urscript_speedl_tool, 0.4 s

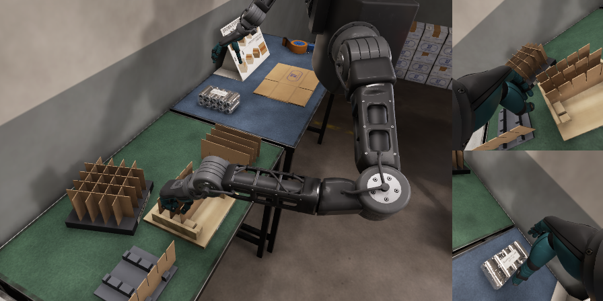R 27 631 1393, 0 100 0, -100 0 3, 96, tips 15 -12 123, 21 106 124, 4 106 125, -13 107 122. L -108 716 604, -3 100 4, 91 4 -42, 13, tips 15 -33 124, 24 -61 125, 6 -61 125, -10 -40 66. Camera 1678, 2 64 77, 100 -3 0

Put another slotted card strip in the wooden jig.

speedl(in_tool([0.000, 0.000, 0.000, 0.00, 0.00, 0.00]), a=5) # right
rq_move(0) # right
set_thumb([0.000, 0.000, 0.000]) # right
set_index([0.000, 0.000, 0.000]) # right
set_middle([0.000, 0.000, 0.000]) # right
set_ring([0.000, 0.000, 0.000]) # right
speedl(in_tool([-0.222, 0.022, -0.001, -0.04, -0.04, 0.03]), a=5) # left
rq_move(220) # left
set_thumb([0.000, 0.000, 0.000]) # left
set_index([0.000, 0.000, 0.000]) # left
set_middle([0.000, 0.000, 0.000]) # left
set_ring([0.000, 0.000, 0.000]) # left
